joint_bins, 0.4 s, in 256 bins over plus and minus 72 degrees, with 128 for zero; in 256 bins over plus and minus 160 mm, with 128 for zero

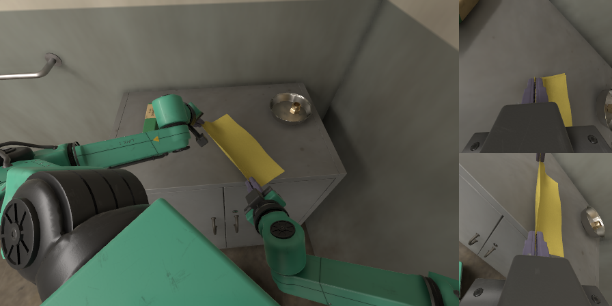R joints 69 16 -122 117 -9 -57 56, 351 175 43, 53 63 -57, 83 -23 51, 2. L joints -49 61 23 128 23 -57 118, 421 437 42, 56 27 -78, 83 -22 52, 2. Torso joints 825. Camera 109 49 548, 45 38 -81, 64 -77 0

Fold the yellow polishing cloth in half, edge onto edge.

122 128 129 129 134 134 134 1 130 125 128 129 137 112 114 0 129
